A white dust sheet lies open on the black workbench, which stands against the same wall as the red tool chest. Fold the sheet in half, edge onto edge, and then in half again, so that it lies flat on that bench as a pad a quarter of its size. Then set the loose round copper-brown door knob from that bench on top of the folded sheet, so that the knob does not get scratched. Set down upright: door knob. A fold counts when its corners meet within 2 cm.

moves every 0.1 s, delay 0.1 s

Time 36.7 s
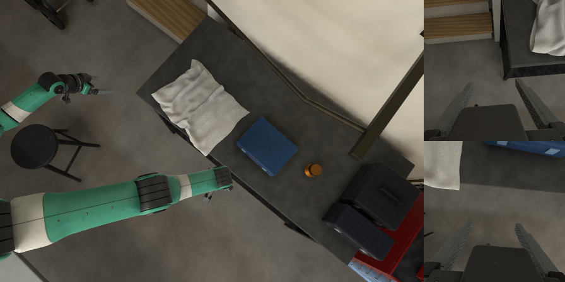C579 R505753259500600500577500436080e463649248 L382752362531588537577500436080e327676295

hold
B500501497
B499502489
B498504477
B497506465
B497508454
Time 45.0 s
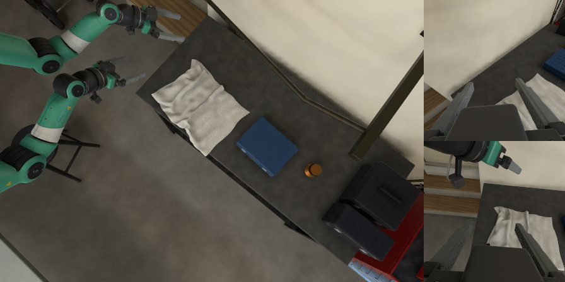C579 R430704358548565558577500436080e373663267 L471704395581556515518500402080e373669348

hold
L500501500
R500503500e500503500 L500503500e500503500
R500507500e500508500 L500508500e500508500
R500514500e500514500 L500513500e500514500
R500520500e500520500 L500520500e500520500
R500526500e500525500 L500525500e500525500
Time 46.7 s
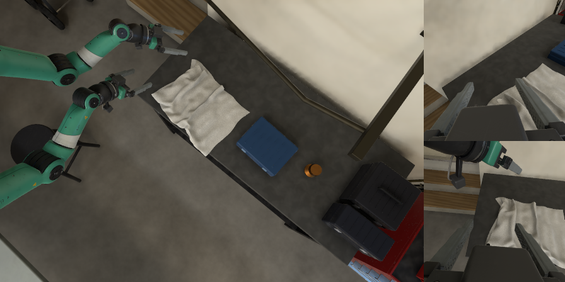C579 R430728358548565559577500437080e373686267 L471728395582556515518500402080e373692348

R500529500e500529500 L500529500e500529500
R500528500e500529500 L500528500e500529500
R500530500e500529500 L500530500e500529500
R500529500e500529500 L500529500e500529500
R500529500e500529500 L500529500e500529500
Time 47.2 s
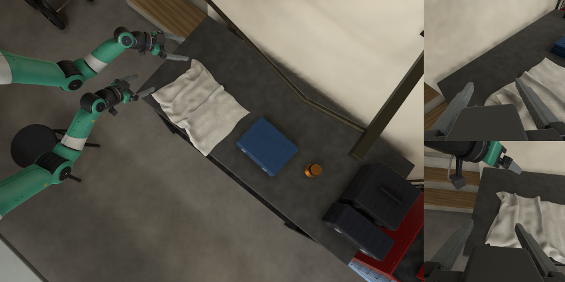C579 R430741358548565559577500437080e373699267 L471741395581556515518500402080e373705348

R500528500e500529500 L500528500e500529500
R500528500e500529500 L500528500e500529500
R500528500e500529500 L500528500e500529500
R500529500e500529500 L500529500e500529500
R500529500e500529500 L500529500e500529500
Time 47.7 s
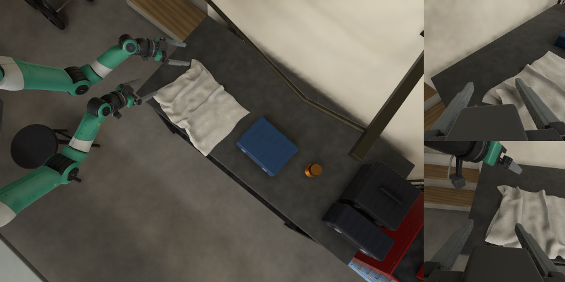C579 R430752358548565559577500437080e373710267 L471751395581556515518500402080e373717348

R500529500e500529500 L500529500e500529500
R500529500e500529500 L500529500e500529500
R500529500e500529500 L500529500e500529500
R500527500e500529500 L500527500e500529500
R500523500e500529500 L500523500e500529500
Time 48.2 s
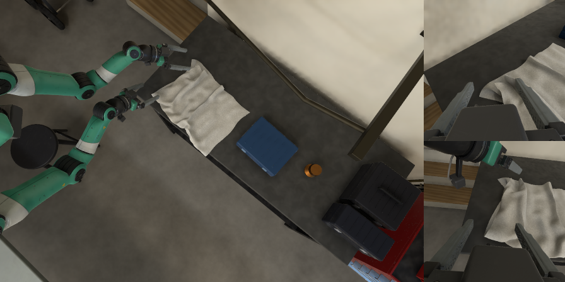C579 R430763358548565559577500437080e373721267 L471763395582556515518500402080e373728348

R500517500e500524500 L500518500e500524500
R500511500e500516500 L500511500e500516500
hold
hold
hold
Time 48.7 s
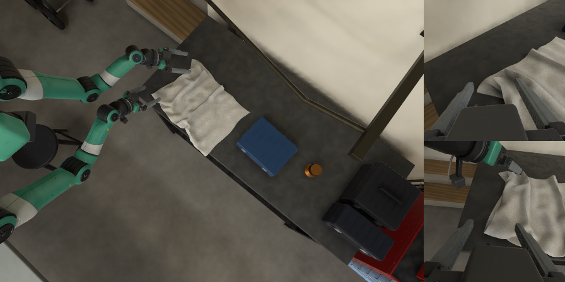C579 R430768358548565559577500437080e373727267 L471768395582556515518500402080e373734348

L501501500499500500488
L503502499494497500500
L507503499489493501475
L510506498485490501500
L512508498483489501487
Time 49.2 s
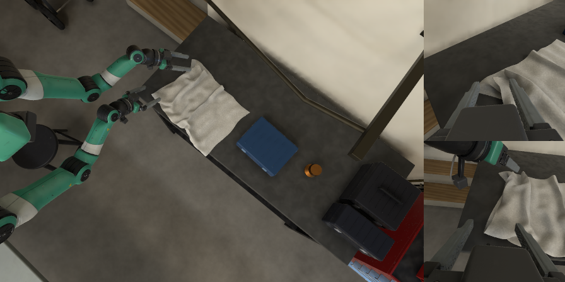C579 R430768358548565559577500437080e373727267 L472769395581557515522494403055e373733349

L512511498482488501500
L512512499482489502496
L510514499484490502500
L509516499487491503497
L507517498490493503500
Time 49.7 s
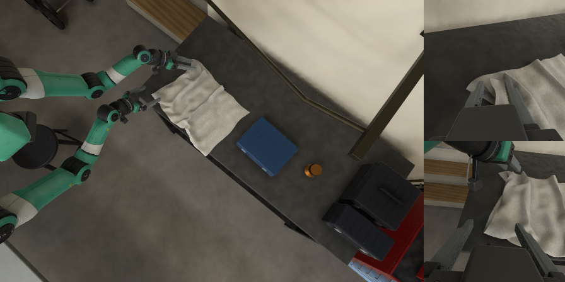C579 R430768358548565559577500437080e373727267 L477774394577562512537472411036e380730351

L506517499492494503500
L504512499
hold
hold
hold
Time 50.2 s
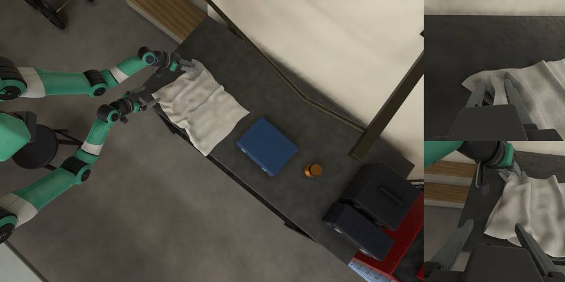C579 R430768358548565559577500437080e373727267 L478778394575565512542467416036e382728352

hold
L500501498500500500493
L500501496500500500485
L501501494
L501500492500500500491
L501500492
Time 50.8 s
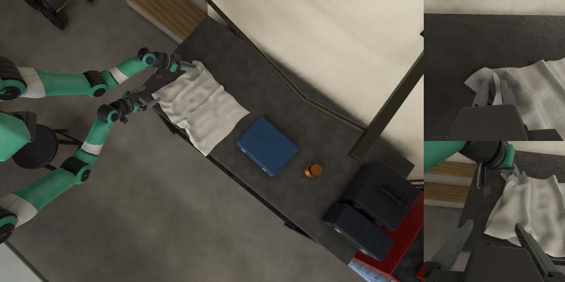C579 R430768358548565559577500437080e373727267 L479778392575565512542467416013e382728352

L500501491500500500493
L500501492
L500500493500500500495
L500500496
L500500499
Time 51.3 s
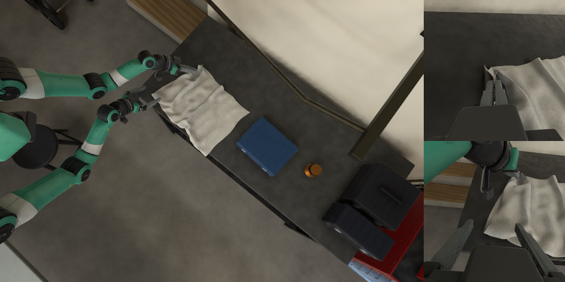C579 R430768358548565559577500437080e373727267 L479778389575565512542467416002e381729350

hold
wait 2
L499494501501500500500
L498489502503499499500
L497485506505499500500
L496485510507499500500
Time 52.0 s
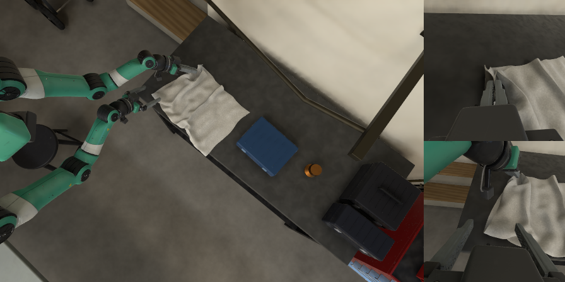C579 R430768358548565559577500437080e373727267 L478776390575565513543468415002e380730349

L496487515508500501500
L496490518508500501500
L497494515506500501500
hold
hold
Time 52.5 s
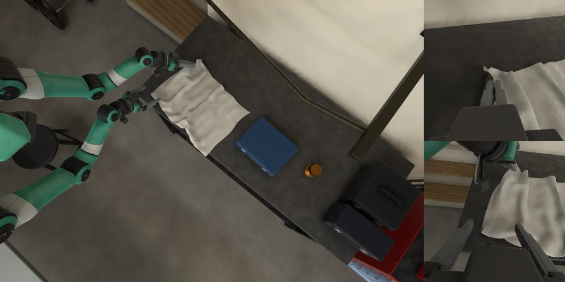C579 R430768358548565559577500437080e373727267 L477772395574564519543476413002e380730350

hold
hold
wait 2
L497503508499499501500
L494505516498497502500
L492509522497496503500
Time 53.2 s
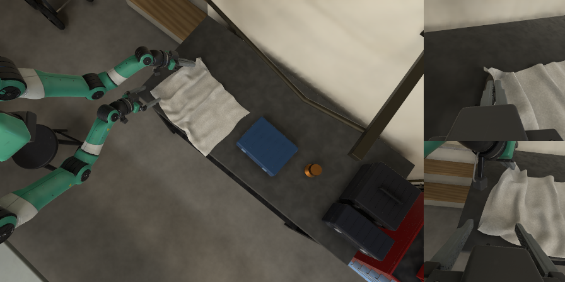C579 R430768358548565559577500437080e373727267 L477772396574564520544477413002e380730351

L492512522496496503500
L493516519
L495516515498498501515
L497513509500499500506
L500506503500499500509
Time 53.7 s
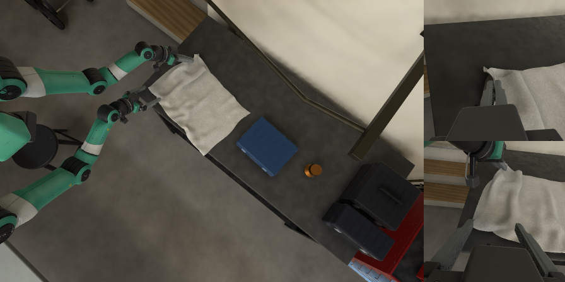C579 R430768358548565559577500437080e373727267 L474777404572567520548475416014e382727355

L501502497
L501500495
L498500495
L495499497
L494499498
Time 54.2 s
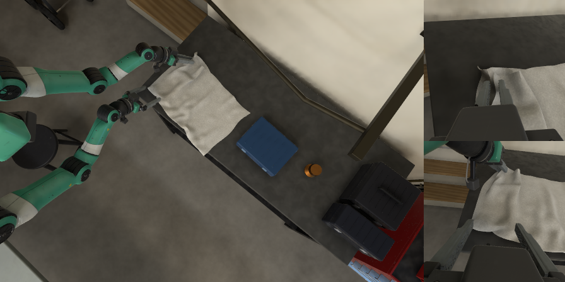C579 R430768358548565559577500437080e373727267 L474778403571567521548475416015e381728354

L493500499
hold
hold
hold
hold
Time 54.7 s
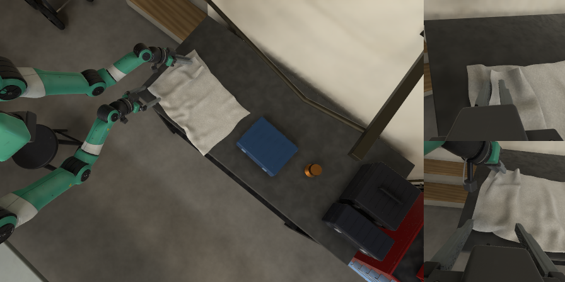C579 R430768358548565559577500437080e373727267 L472778403571567521548475416015e380729353

L501501503500501500493
L502502505500500500484
L502502506
L500502506500500500500
hold
hold
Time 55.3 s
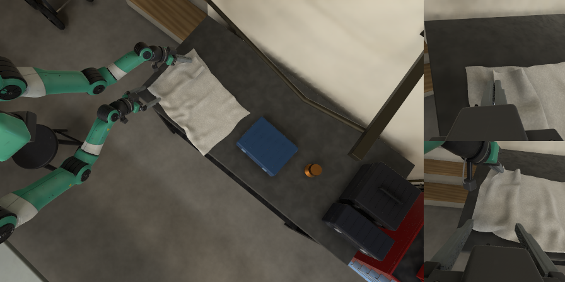C579 R430768358548565559577500437080e373727267 L472779405571567521548475416002e381728355

hold
L500499501
L501496505500499500500
L501493510500498501500
L502493515501497502500
L502495519501497502500
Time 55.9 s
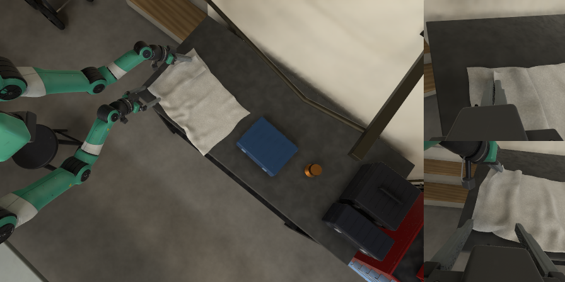C579 R430768358548565559577500437080e373727267 L472778406571567521549475416002e382727356

L502499521501497503500
L503502522501497503500
L503506520501497503500
L502509516501497502500
hold
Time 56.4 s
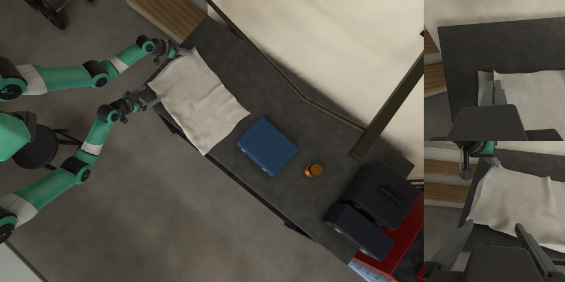C579 R430768358548565559577500437080e373727267 L473778413568569524552477418002e385723360

L500505505
hold
hold
L500500501
hold
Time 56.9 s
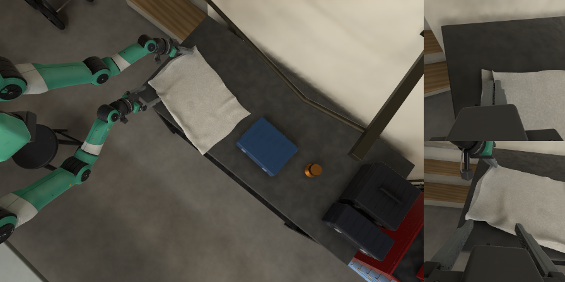C579 R430768358548565559577500437080e373727267 L473780416567569526554478419002e387720362

hold
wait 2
R515511504499498501462
R528520508499495501460
R532526508499494501460
R525524505
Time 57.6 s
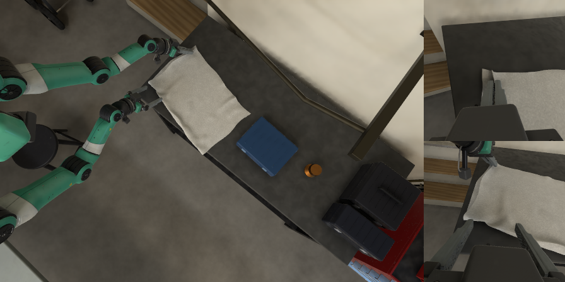C579 R433771359547566559578500438079e375725269 L473780416567569526554478419002e387720362

R514521502500497500461 L500500500500500501500
R507519500501498500472
R505517500501498499500 L500500500
R503516499
R502512499
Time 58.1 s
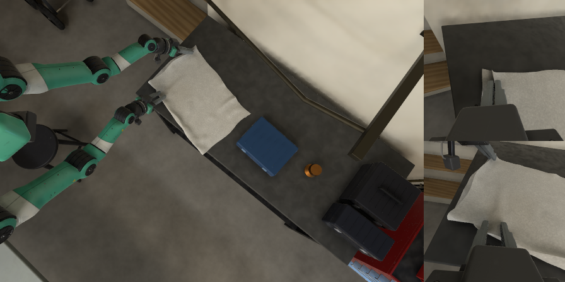C579 R440780360544566562581500442022e382719273 L473780416567570526554479419002e387720362

hold
hold
hold
hold
R498501497500498500500 L496500499500499500500
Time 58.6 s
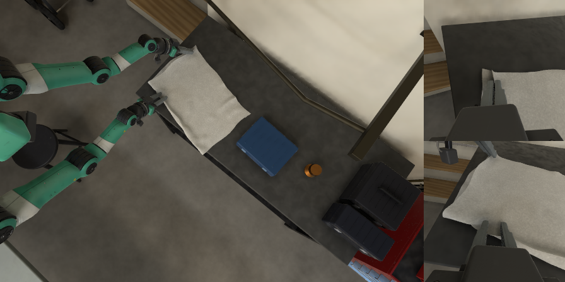C579 R440782360544565562582500442022e383719274 L473780416567570526554479419002e387720362

R497501493500497500500 L491499497
R495502488500495500500 L484499494500497500500
R493502484499494500500 L480499491500497500500
R493501483500493500500 L479499491500496500500
R493500484500493500500 L480499491
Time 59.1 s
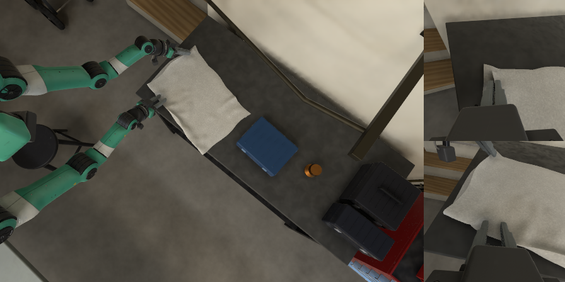C579 R438782356540565564585500447022e381724268 L468779414566570528557479420002e382726358

R495499489 L484499496500497500500
L487500500
L489500504
L491501506
L492502506
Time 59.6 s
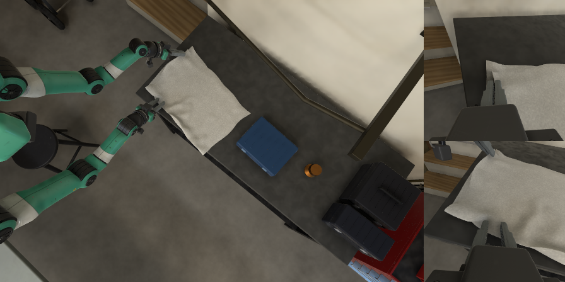C579 R437782353537565566587500451022e380727264 L463779414565570530558479422002e377729355

L494503505
hold
hold
hold
hold
R499487500499501501503 L502490499501500497500
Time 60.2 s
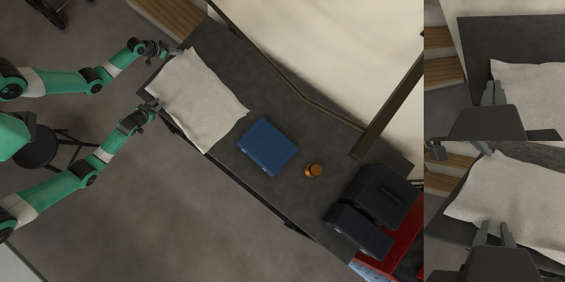C579 R437782353537565566587500451022e380727264 L461780415565570530558479422002e377729355

R498475501498501501508 L505480497503500495500
R496466504498502501500 L510471496503500493500
R492465508499502500505 L514467496503501493500
R487467515 L519466499503502493500
R480469522501501499505 L522470503503502494500
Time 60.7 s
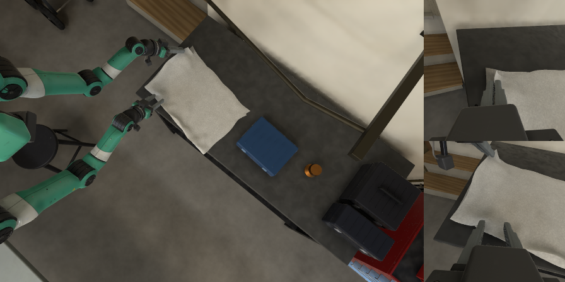C579 R435771355538566564586500449035e378727265 L465770414570564531556477421002e376730354

R475473528502501499500 L522484508501503499500
R473478532503501499500 L519500512498503504500
R476484531 L513514512497503507500
R481489526 L507521511497502508500
R487493519500501500500 L502525509
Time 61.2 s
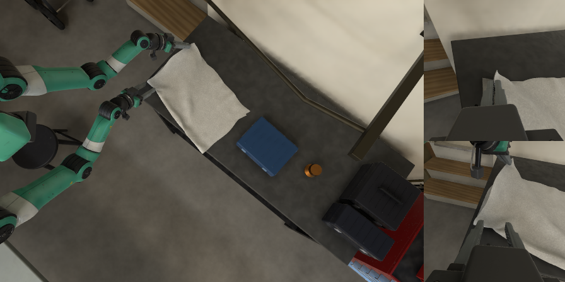C579 R426763366540564565586500448040e375724271 L472770417569566528554478419002e383724360

R492496512499501500505 L499525507499501504500
R495498509 L497525506499500502500
R497499505499500501500 L496524506
R499500503499499501497 L496518504
L497510502500500501500
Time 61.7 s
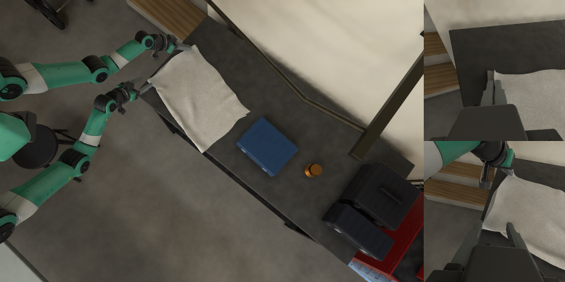C579 R424762370540565564585500448045e374722274 L471779420567569527554478419002e386720364

R500500501500500500500 L499504501
hold
hold
L500500500
hold
hold
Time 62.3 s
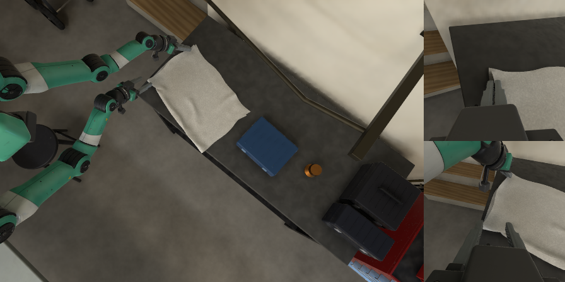C579 R424762370540565564585500448042e374722275 L471780420567569527554479419002e386720364

hold
R503495510502501499500 L500500500501499496500
R506490520505503497500 L499500501503498492500
R509485530507505496500 L499500501504498488500
R508485531507505495500 L499499501505498487500
R506488524505504496500 L499499500504499490500
hold
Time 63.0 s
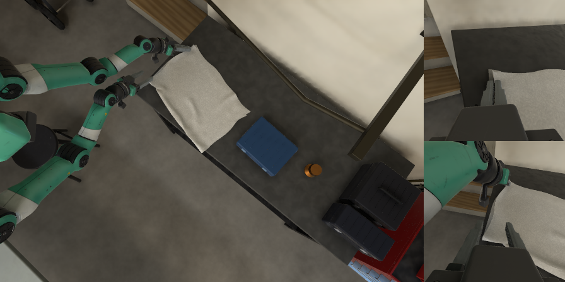C579 R426759377544560566583500444042e375717280 L470780420573562530553476419002e383723362

hold
hold
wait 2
R500501500
R500504500e500505499 Le499506499
R500509500e500510499 L500499501e497512497
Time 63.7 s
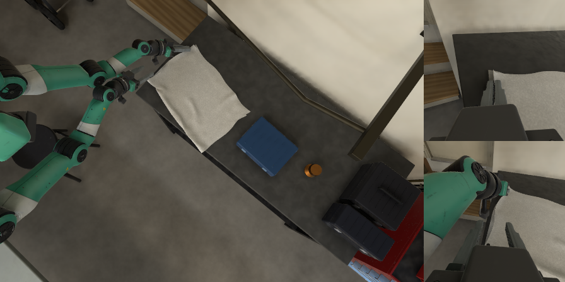C579 R427757380547558567582500443042e375713283 L470780420576557532553476418002e381725361

R500514500e500516499 Le496519496
R500518500e500520499 Le496524496
R500522500e500523499 Le496527496
R500525500e500526500 Le496529496
R500526500e500527500 Le497530497
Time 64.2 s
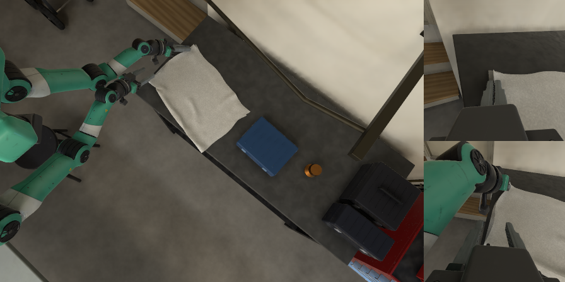C579 R427763380547558567582500443042e375721283 L470779420575558532553476418002e380733359

R500526500e500526500 L500500500e498528498
R500524500e500524500 Le499525498
R500520500e500521500 Le499521499
R500516500e500516500 L500501500
R500511500e500511500
